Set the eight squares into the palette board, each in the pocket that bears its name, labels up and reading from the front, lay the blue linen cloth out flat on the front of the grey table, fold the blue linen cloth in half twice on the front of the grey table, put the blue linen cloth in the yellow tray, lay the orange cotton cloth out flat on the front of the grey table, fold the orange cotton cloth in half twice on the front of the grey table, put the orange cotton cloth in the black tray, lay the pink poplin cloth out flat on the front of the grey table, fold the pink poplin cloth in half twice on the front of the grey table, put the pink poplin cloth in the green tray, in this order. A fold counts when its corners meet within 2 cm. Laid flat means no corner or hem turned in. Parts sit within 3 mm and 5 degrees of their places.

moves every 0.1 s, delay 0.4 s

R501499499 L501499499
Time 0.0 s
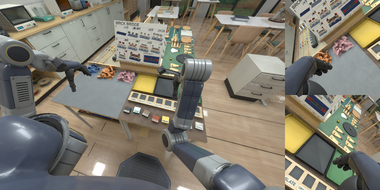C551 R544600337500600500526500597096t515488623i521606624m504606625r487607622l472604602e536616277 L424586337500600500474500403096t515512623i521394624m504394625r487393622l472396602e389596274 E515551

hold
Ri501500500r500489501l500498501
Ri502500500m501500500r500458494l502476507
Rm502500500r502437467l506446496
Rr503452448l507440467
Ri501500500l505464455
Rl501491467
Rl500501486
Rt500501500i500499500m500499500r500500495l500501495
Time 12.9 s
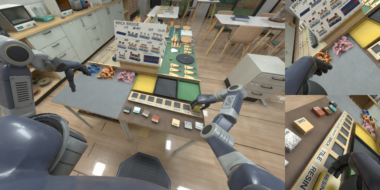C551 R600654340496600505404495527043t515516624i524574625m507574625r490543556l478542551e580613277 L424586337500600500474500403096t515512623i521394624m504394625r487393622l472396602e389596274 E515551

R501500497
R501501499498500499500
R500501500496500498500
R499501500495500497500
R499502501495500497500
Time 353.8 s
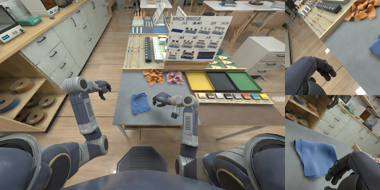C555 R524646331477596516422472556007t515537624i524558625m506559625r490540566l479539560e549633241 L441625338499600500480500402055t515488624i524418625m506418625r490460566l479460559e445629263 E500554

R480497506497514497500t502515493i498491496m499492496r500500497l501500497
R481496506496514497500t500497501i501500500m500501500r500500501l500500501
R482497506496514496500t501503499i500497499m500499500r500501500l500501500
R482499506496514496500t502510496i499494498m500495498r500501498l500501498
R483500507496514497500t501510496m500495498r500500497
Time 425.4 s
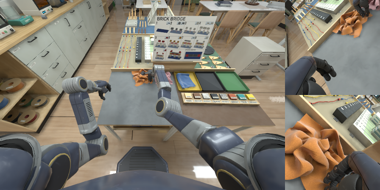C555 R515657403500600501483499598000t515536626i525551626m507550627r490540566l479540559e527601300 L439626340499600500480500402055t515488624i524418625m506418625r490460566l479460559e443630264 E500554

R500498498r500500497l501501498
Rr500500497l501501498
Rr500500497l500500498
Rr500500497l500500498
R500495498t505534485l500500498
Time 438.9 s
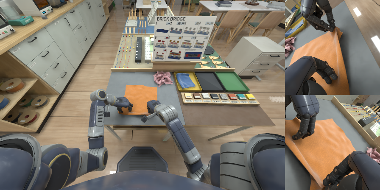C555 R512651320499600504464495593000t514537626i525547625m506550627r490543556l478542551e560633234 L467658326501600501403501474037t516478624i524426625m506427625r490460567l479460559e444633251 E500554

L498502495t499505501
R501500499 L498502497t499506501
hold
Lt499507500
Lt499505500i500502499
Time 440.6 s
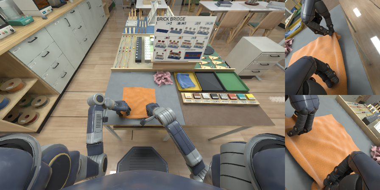C555 R510653317499600502464498593000t514538625i524548625m505549627r490543556l478542551e562632233 L466658319501600500403501474021t515472625i524436626m506437625r490460567l479460559e444634246 E500554

Rt502515495 Lt501493499i500507499m500505500
Ri498493497 L499503499t501493499i500508499m500505500
Li499502499m500505500
Lt500495500m500506500
Lt500495500m500506499
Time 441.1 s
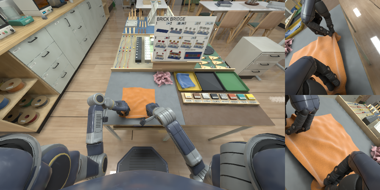C555 R510653317499600502463498593000t515538626i524549625m507550627r490543556l478542551e562632233 L466658319501600500403501474009t514468625i524442626m506444625r490460567l479460559e444634246 E500554

Lt500494500m500501499
Lt500495499i500501500m500503499
Lt501492497i499504499m499506497r500500498
Lt501488495i499506498m499509496r500500497l500500497
Lt501487495i499506498r500500497
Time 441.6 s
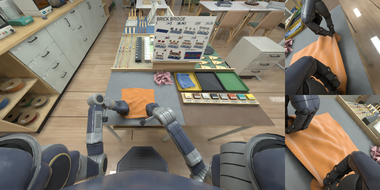C555 R510653317499600502464498593000t515538626i525549625m507550627r490543556l478542551e562632233 L466658320501600501403501474001t515463625i524445625m507450627r490460567l479460559e444634246 E500554

Lr500500497
Lt501487496r500500497l500500498
L499501498t502480493i498508497m498511495r500500497l500499498
L499499498t502475490i497511496m498514493r500500497l500499498
L499498499r500500497l500499498
Ll500499498
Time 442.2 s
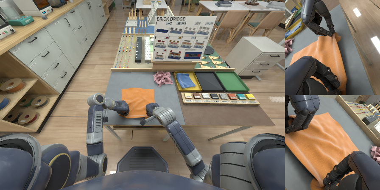C555 R510653317499600502463498593000t515538626i525549625m507550627r490543556l478542551e562632233 L466658320501600501403501474000t515461625i524446625m507450626r490460563l479460556e444634246 E500554

Lr500499498l500499498
Lt502476490l500499498
Lr500499499
Lr499499499
Li498511495
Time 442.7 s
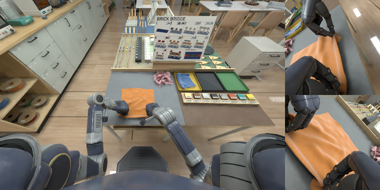C555 R510653316499600502463498593000t515538626i525549625m507550627r490543556l478542551e563632233 L466657319501600500403501474000t515459625i523447625m506451626r490460558l478459553e444634246 E500554

L500498499r500499499
R500498499 L500496498r500498499
R500496499 L500491498m499512493
R501495499 L501487497
R501495498 L502485497
R501496498 L502485498
R501496498 L501486498
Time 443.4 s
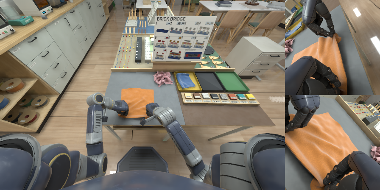C555 R510653316499600502463498593000t515538626i525549625m507550627r490543556l478542551e563632233 L466656319501600500403501474000t516457624i525447625m506455624r490457556l478458551e444634246 E500554

R500495499 L500488497
R500496499 L500491497
R501497499 L500494498
hold
L500499499
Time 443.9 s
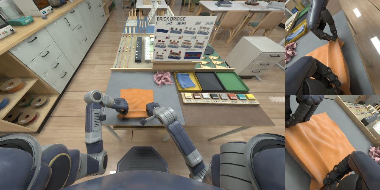C555 R510650316499600502463498593000t515538626i525549625m507550627r490543556l478542551e562632233 L466648318501600500403501474000t516457624i525447625m506455624r490457556l478458551e444634248 E500554

hold
hold
hold
hold
R500500499
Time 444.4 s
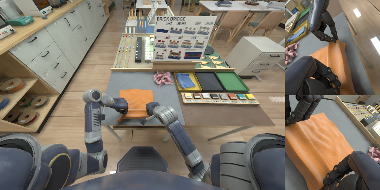C555 R510649316499600502464498593000t515538626i525549625m507550627r490543556l478542551e561632234 L466646317501600500403501474000t516457624i525447625m506455624r490457556l478458551e444634249 E500554

hold
hold
hold
hold
hold
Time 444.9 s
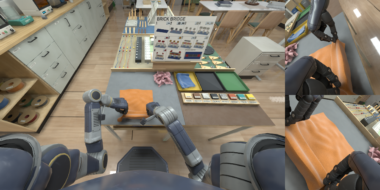C555 R510650316499600502464498593000t515538626i525549625m507550627r490543556l478542551e561632234 L466646317501600500403501474000t516457624i525447625m506455624r490457556l478458551e444634249 E500554

hold
hold
hold
hold
R500501501 L500501501
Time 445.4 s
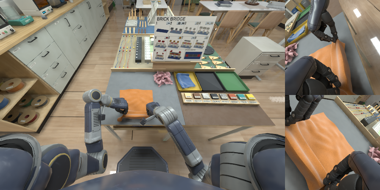C555 R510650316499600502463498593000t515538626i525549625m507550627r490543556l478542551e561632234 L466646317501600500403501474000t516457624i525447625m506455624r490457556l478458551e444634249 E500554

R501503502 L500504502
R502504504 L500507504
R502505505 L501509506
R501506505 L501509507
R501507506 L501509507
R502507506 L502509508
R502507506 L503509508
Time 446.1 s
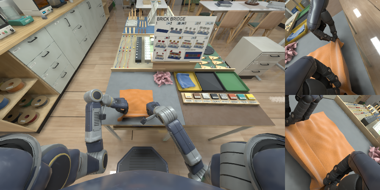C555 R511651317499600502463498593000t515538626i525549625m507550627r490543556l478542551e561633234 L466649319501600500403501474000t516457624i525447625m506455624r490457556l478458551e444634249 E500554

R502506506 L503509507
R502506505 L502507506
R502504504 L501505504
R501502502 L500504502
L500502501
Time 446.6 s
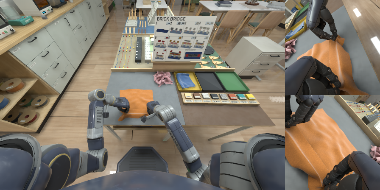C555 R511655321499600502463498593000t515538626i525549625m507550627r490543556l478542551e559633234 L467654324501600500403501474000t516457624i525447625m506455624r490457556l478458551e444633251 E500554

hold
hold
hold
R500497498 L500500498
R499494497 L500500497
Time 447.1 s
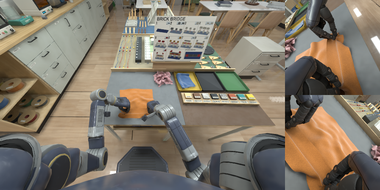C555 R512657323499600502464498593000t515538626i525549625m507550627r490543556l478542551e558633234 L468656326501600500403501474000t516457624i525447625m506455624r490457556l478458551e444633252 E500554

R498492496 L499500496
R498490495 L499500495
R498487493 L499501494
R498485493 L499501494
R498484493 L499501494
R497485494 L499500494
R497486495 L500500494
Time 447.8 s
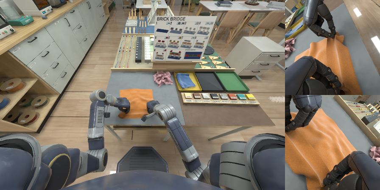C555 R511654321499600502463498593000t515538626i525549625m507550627r490543556l478542551e558633235 L468656324501600500403501474000t516457624i525447625m506455624r490457556l478458551e444633251 E500554

R498488495 L500501495
R499492496 L500501496
R499495497
hold
L500501499
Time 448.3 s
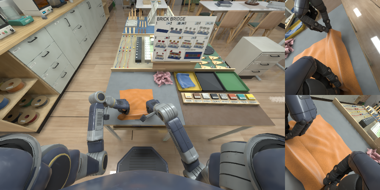C555 R510646318499600502464498593000t515538626i525549625m507550627r490543556l478542551e556633236 L467657322501600500403501474000t516457624i525447625m506455624r490457556l478458551e444634248 E500554

hold
hold
R498499500496499498500 L499503499t501481491i496510496m499507495r500500501
R496499501493498497500 L498505499t500492496i498503498m500498498r500501502l500500502
R495499501492498497500 Lt499505499i499496500m501488501r500501505l501503505
R496500500492499496500e471499512 L498503498t499509501i500494500m500487502r500502505l501503507
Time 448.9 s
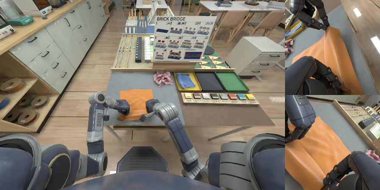C555 R509643317499600502463498593000t515538626i525549625m507550627r490543556l478542551e555633237 L467657321501600500403501474000t516457624i525447625m506455624r490457556l478458551e444634247 E500554

R498499500 Lt499511501i500494500m500485502
R499499499498499499500 Lm500487502r500500502l500500504
Lt500502500i499498500m499489502r500500502l500500502
L501501499m499493502r500500502
Li499498500m499491501r500501503
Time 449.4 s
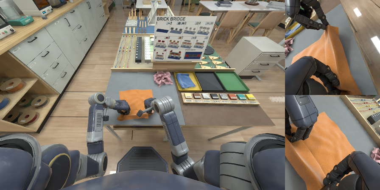C555 R508643317505599490462511592000t515538626i525549625m507550627r490543556l478542551e544634242 L466658321501600500404501474004t515463624i524441625m506447624r490459561l479461557e444634247 E500554

R499500500498500499500 L500501499m500495501r500500502
R498501500494499498500 Lt500503500i500498500m501497501r500501501
R497501500492499497500 L499501498t500506500i501497500m501500500r500500501
R496500500492499496500
R497499500495499497500 L499501498t501505500i501497500
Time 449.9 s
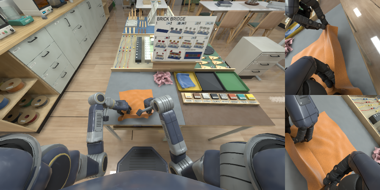C555 R508643318505599488461513591000t515538626i525549625m507550627r490543556l478542551e541633243 L466658321501600500403501474016t515467624i523437625m505434625r490459565l479461560e444634247 E500554

R499499500498499499500 Lt501505501m500500501
hold
Lt500505501i500499501m500499501
hold
R499500499499500499500 L499501499t501511500i499494500m501491501
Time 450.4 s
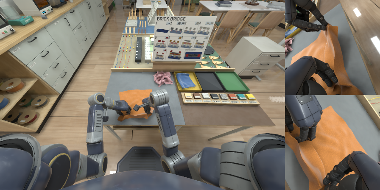C555 R506643317511597477460526588000t515538626i525549625m507550627r490543556l478542551e533632248 L466658320501600500403501474021t515471624i524434625m506434624r490459566l479461560e444634246 E500554

R498500500495499498500 Lt501511500i499493500m501490501
R496500501492499497500 L498501498t501510500i500493500m501490501
R496501501492499496500 L498500498i500496500m500493501
R497500500494498497500
R499499500497499499500 L500500499t500495500i500502500m500501500
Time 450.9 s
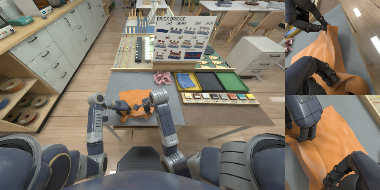C555 R506643317512596475460528588000t515538626i525549625m507550627r490543556l478542551e532631249 L466658320501600500403501474032t515477624i524430625m506431625r490459566l479461560e444634246 E500554

Lt500486498i500507499m499506499r500500497l500500498
R500500499500500500500 Lt501478496i499511498m499510498l501500497
Lt501480495i499510498m499510497r500500497
Lt501488497i500507499m500507498r500500497l501499497
Lt499516504i501492502m501492503r500500502l500500502
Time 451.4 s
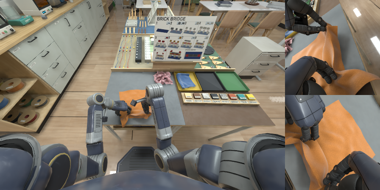C555 R505643318517592465460539583000t515538626i525549625m507550627r490543556l478542551e525629254 L465658319501600500403501474039t516481624i523427625m507427625r490459566l479461560e444634246 E500554

Li501490502m501490503r500500502
Lt499515503l500500503
Li500496500m500495501r500500502
Lt500503500i500499500l500500501
Lt500503500
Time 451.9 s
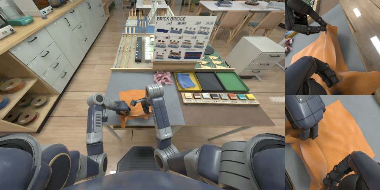C555 R505644318517592465460539583000t515538626i525549625m507550627r490543556l478542551e525629254 L465658320501600500403501474022t516469623i523433625m506433624r490460564l479461558e444634246 E500554

Lt500504500
hold
Lt500503501
R501500499 L500499499
R502500497501500500500 L500496500m500498501
R504500494502501501500 L500491501
R505501491502501501500 L500485502t500499500m500501500
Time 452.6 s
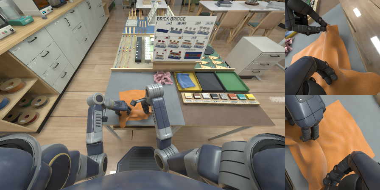C555 R505644318517592465460539583000t515538626i525549625m507550627r490543556l478542551e525629254 L465658320501600500403501474036t515479624i524428625m506428625r490460566l479461560e444634246 E500554

R506502488503501501500 L499483503500499500500
R507502487504501502500 L497483506500497500500t500498499
R507502486504501502500 L496485510500494500500t500499500
R507503486503501502500 L496489513500489500500
R506504487504501502500 L496491514500486500500
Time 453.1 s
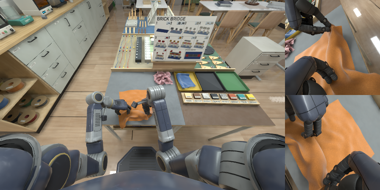C555 R506644316516593467461537584000t515538626i525549625m507550627r490543556l478542551e528630251 L465654320501600500403501474039t515481625i524428625m506426626r490460566l479461560e444634248 E500554

R506503487505501502500 L495492516500486500500
R506503486505501502500 L494492518500486500500
R506503486505501503500 L494492517501485500500
R505503487505501503500 L495491516501485500500
R505503488505501502500 L496491515500487500500
